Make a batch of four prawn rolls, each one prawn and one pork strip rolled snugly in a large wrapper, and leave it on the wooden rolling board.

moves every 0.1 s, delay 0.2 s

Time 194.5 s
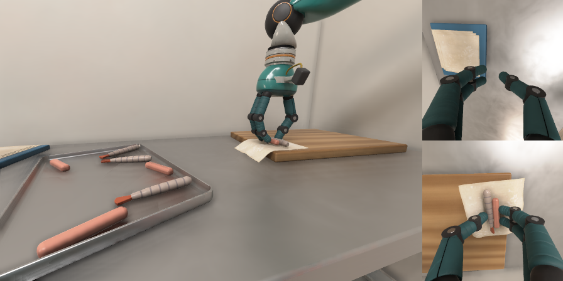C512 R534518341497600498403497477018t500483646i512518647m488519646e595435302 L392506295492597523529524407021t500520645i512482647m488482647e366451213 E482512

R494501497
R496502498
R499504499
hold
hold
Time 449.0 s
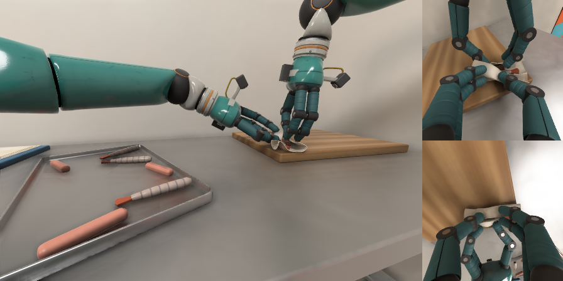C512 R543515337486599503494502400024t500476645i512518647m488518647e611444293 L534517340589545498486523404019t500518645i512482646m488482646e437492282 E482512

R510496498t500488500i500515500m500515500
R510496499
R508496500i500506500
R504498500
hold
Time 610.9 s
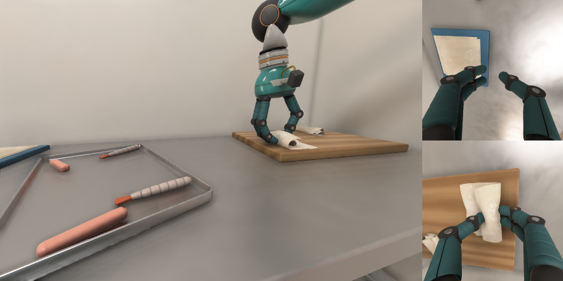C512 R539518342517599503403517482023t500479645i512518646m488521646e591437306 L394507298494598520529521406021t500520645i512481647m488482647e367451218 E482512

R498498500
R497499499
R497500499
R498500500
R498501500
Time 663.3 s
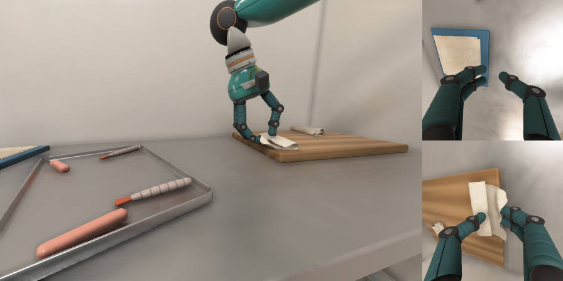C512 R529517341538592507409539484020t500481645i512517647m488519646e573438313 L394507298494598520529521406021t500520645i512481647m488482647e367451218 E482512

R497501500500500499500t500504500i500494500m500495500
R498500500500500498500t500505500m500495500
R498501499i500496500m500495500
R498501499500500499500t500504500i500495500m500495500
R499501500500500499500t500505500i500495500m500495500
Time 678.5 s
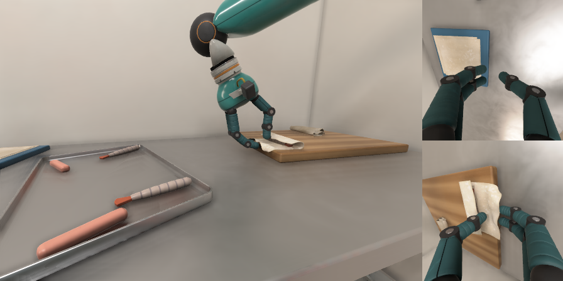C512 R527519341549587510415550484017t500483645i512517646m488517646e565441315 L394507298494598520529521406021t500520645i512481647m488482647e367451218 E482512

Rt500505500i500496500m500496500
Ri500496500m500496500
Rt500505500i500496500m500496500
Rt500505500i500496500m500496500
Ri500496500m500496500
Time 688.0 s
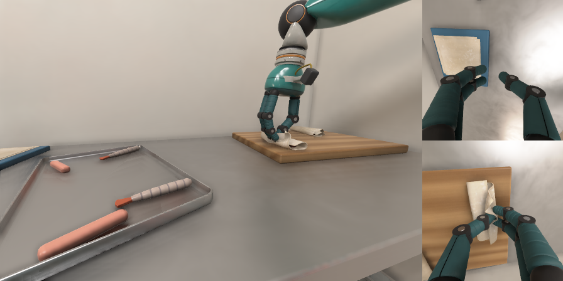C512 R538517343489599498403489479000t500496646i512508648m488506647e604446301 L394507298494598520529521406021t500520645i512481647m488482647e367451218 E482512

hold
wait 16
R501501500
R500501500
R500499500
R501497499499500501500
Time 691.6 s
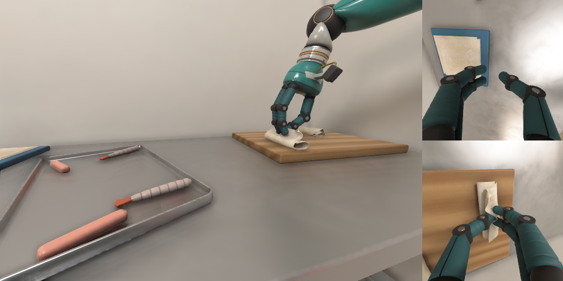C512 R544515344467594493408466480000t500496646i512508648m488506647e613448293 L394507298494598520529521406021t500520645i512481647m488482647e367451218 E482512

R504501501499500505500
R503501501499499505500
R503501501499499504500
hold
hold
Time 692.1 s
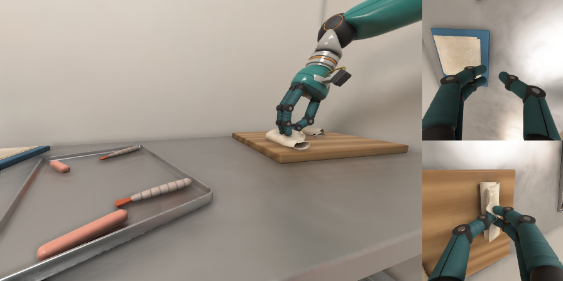C512 R546515345459591490412458480000t500496646i512508648m488506647e615450291 L394507298494598520529521406021t500520645i512481647m488482647e367451218 E482512

hold
hold
hold
hold
hold
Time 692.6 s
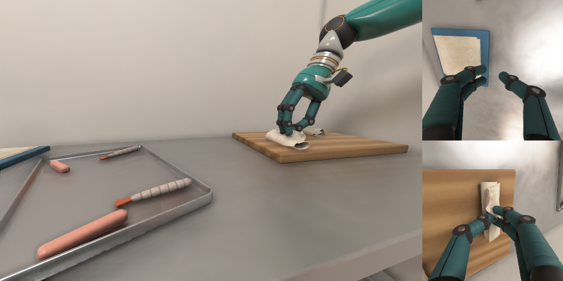C512 R546515345458590490412457480000t500496646i512508648m488506647e615450291 L394507298494598520529521406021t500520645i512481647m488482647e367451218 E482512

hold
hold
hold
hold
hold
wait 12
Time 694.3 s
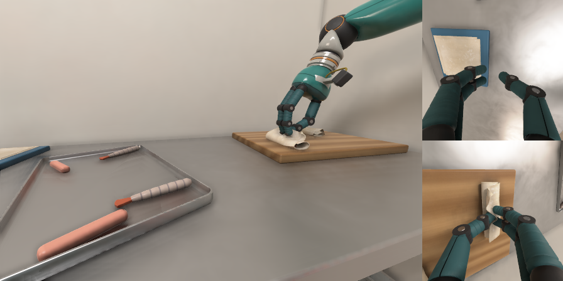C512 R546515345458590490412457480000t500496646i512508648m488506647e615450291 L394507298494598520529521406021t500520645i512481647m488482647e367451218 E482512

hold
hold
hold
hold
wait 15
R501501500500500499500
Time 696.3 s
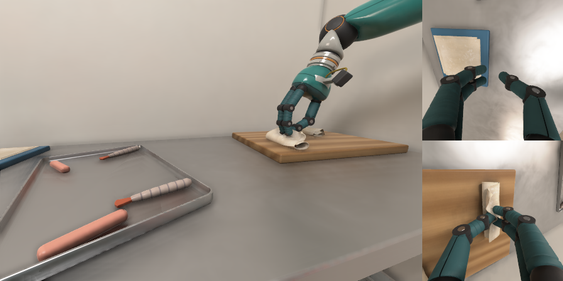C512 R546515345458590490412457480000t500496646i512508648m488506647e615450291 L394507298494598520529521406021t500520645i512481647m488482647e367451218 E482512

R502502500501500497500t500504497i500495497m500497498
R503501501501500496500t500497498i500499498m500501499
R504501502501500495500t500494499i500502499m500504500
R504501501501500494500t500493499
R503501500501500494500t500495500
R502501500501500496500
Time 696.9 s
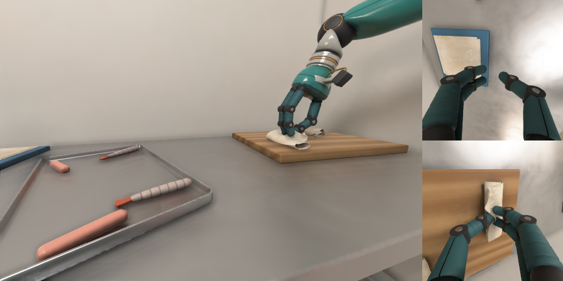C512 R548516345465593492409464479000t500492645i512508646m488508647e614449292 L394507298494598520529521406021t500520645i512481647m488482647e367451218 E482512

R501501500501500498500t500500501
hold
hold
hold
hold
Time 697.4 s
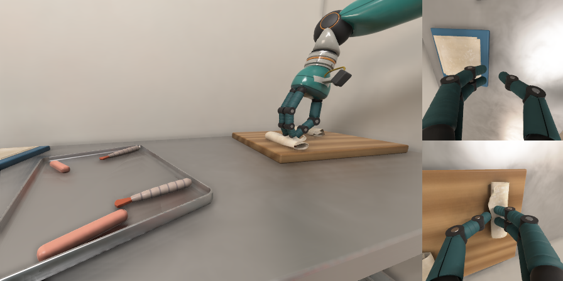C512 R549516345470595493407469478004t500489646i512510647m488510647e614449292 L394507298494598520529521406021t500520645i512481647m488482647e367451218 E482512

hold
hold
R500498500500500498500
R501496501501500496500
R500496500502500494500e495494502
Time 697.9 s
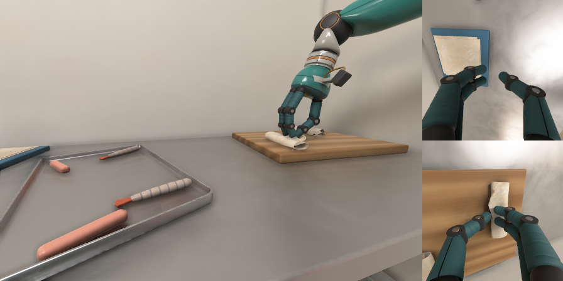C512 R549516345470595493407469478004t500489646i512510647m488510647e614449292 L394507298494598520529521406021t500520645i512481647m488482647e367451218 E482512

R499496499501501493500
R498495499501501492500
R497495500502501493500
R498498500501501496500
hold
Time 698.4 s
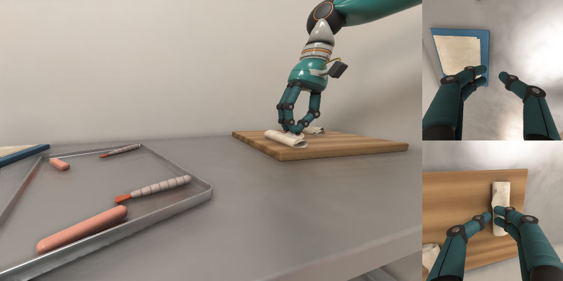C512 R549513345481598495404480479004t500489646i512510647m488510647e611446294 L394506298494598520529521406021t500520645i512481647m488482647e367450219 E482512

hold
hold
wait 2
R497499500501500495500
R494497499502500492500
R495497499502500494500
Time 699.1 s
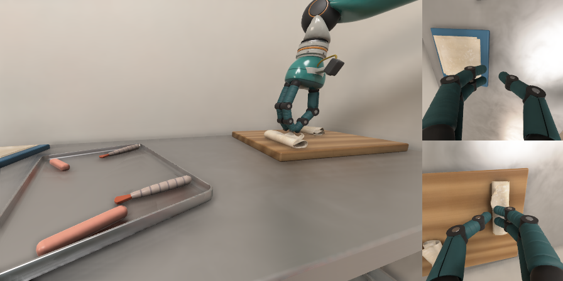C512 R549513345485599496403485480004t500489646i512510647m488510647e609445296 L394506298494598520529521406021t500520645i512481647m488482647e367451219 E482512

hold
hold
R496500499500500498500t500497500i500503500m500503500
R492500498501500495500t500488500i500512500m500512500
R490500498501500495500t500483500i500517500m500517500
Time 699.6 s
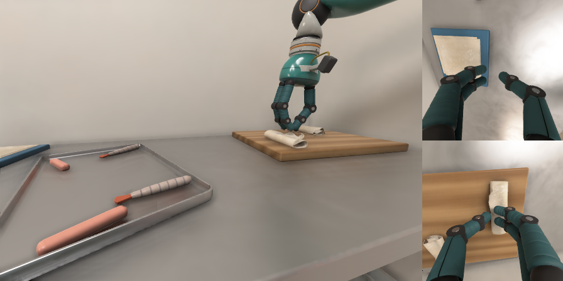C512 R547512345492600499402492479004t500489646i512510647m488510647e607444297 L394506298494598520529521406021t500520645i512481647m488482647e367451219 E482512

R491500498501500496500i500514500
R492500499
R492501499
R492501499
R493501498
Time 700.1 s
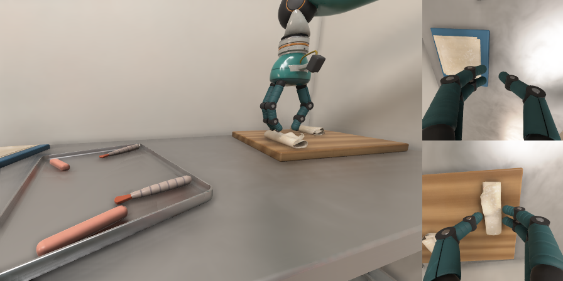C512 R543512344500600500402500479036t500473646i512526647m488526647e603443300 L394506298494598520529521406021t500520645i512481647m488482647e367451219 E482512

R495501499
hold
hold
hold
R501501500
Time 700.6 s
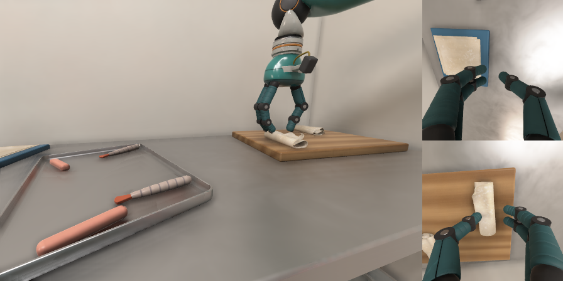C512 R540512344499600500402499479038t500472646i512527647m488527647e601443302 L394506298494598520529521406021t500520645i512481647m488482647e367451219 E482512

R501502500
R501504499
R500505499
R500505500
R501504500
R502503500
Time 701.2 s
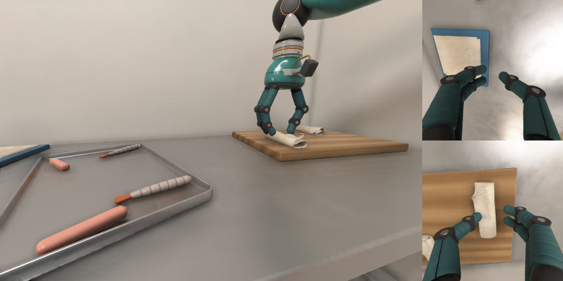C512 R540514343499600500402499479038t500472646i512527647m488527647e601444302 L394506298494598520529521406021t500520645i512481647m488482647e367451219 E482512

R504502501
R504502501
R503501501
R503502501
R503503501
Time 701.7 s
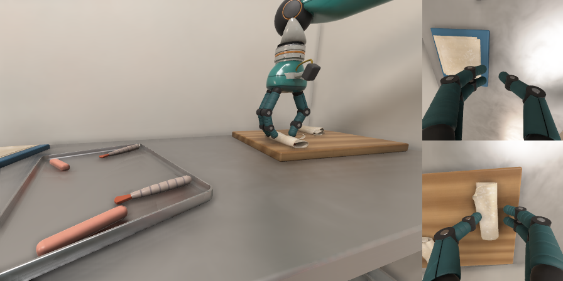C512 R541515344499600500402499479038t500472646i512527647m488527647e602444302 L394506298494598520529521406021t500520645i512481647m488482647e367451219 E482512

R503503500
R503503500
R502504500
R502504500
R502504501
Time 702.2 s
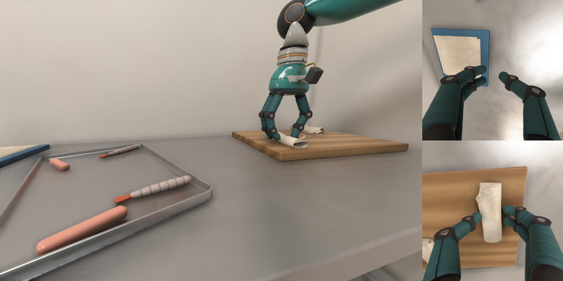C512 R543517344499600500402499479038t500472646i512527647m488527647e603445301 L394506298494598520529521406021t500520645i512481647m488482647e367451218 E482512

R501503501
R500502500
hold
hold
hold
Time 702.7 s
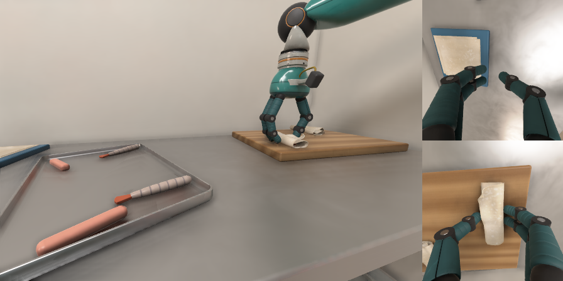C512 R544518344499600500402500479038t500472646i512527647m488527647e603445301 L394506298494598520529521406021t500520645i512481647m488482647e367451219 E482512

Rt500500499
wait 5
R500498501501500495500t500497501i500504500m500504500
R500497501502500491500m500505499e488493507
R499496501502500490500
R499497500502500489500m500501500
R499498499502500489500 L500501500
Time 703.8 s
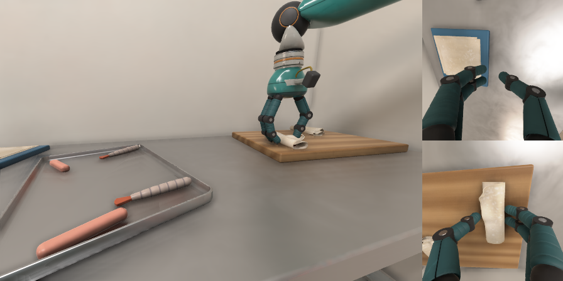C512 R544518344510599502403510479044t500469646i512530647m488531646e599444303 L394507298494598520529521407021t500520645i512481647m488482647e367450218 E482512

R498497499503500489500
R499498500503500489500
R499498500502500490500
R499499500501500494500
hold
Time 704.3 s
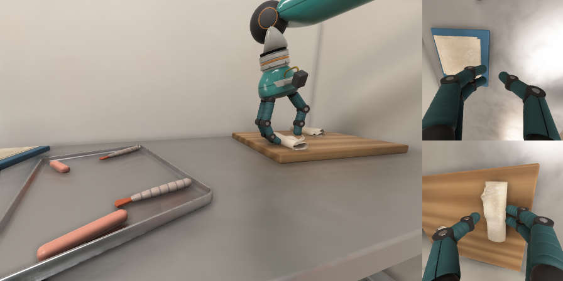C512 R544517344528596506406529480045t500469646i512531647m488531647e592443307 L394507298494598520529521406021t500520645i512481647m488482647e367451218 E482512

hold
hold
R499500500500500499500t500505500i500495500m500495500
R498500499
R497500499500500499500i500495500m500495500
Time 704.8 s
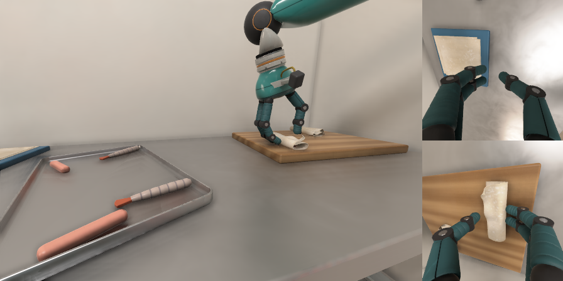C512 R544517344532594507408533480043t500470646i512530647m488530647e590442308 L394507298494598520529521406021t500520645i512481647m488482647e367451218 E482512

R497500499500500499500t500504499
R498500500501500498500t500504499i500498500m500498500
R498500500t500501500
Rt500499500
hold
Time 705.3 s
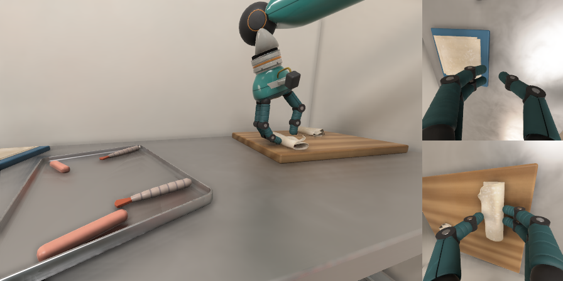C512 R542517344535594508408535481032t500476645i512525647m488525647e588442309 L394507298494598520529521406021t500520645i512481647m488482647e367451218 E482512

hold
hold
R500501500499500504500t500501500i500499500m500499500
R501501500498500508500t500503499i500498499m500498499
R501501501498500509500t500501500i500499500m500499500
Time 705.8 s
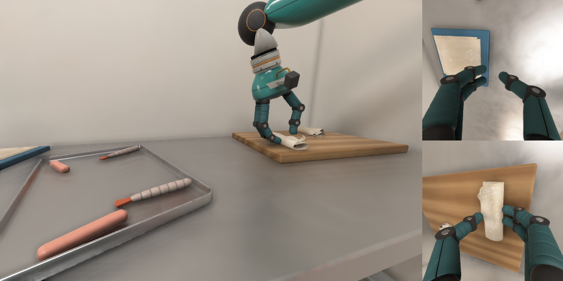C512 R542517344532594507408533481033t500474645i512524647m488524647e588443309 L394507298494598520529521406021t500520645i512481647m488482647e367451218 E482512

R501502501498500509500t500502500i500498500m500498500
R501502500498500509500e513500492
R501502500498500510500t500502500i500498500
R501502500498500510500t500502500i500498500m500498500
R502502501498500509500
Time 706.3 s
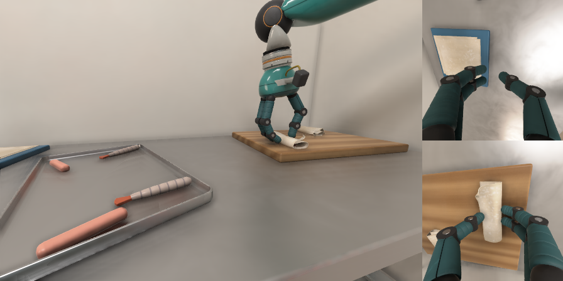C512 R542518344515599503403516480028t500477645i512522646m488522646e596443305 L394507298494598520529521406021t500520645i512481647m488482647e367451219 E482512

R503503501498500509500t500502500i500498500m500498500
R502503500498500509500
hold
R500501500499500502500
R500501500
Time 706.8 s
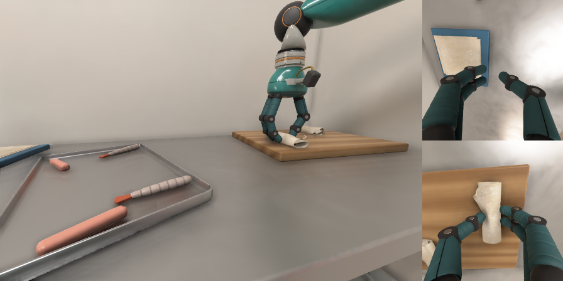C512 R543518344500600500402500479025t500479645i512520646m488521646e602445302 L394506299494598520529521406021t500520645i512481647m488482647e367451219 E482512

R500501500500500500500
hold
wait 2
Rt500500501
hold
hold
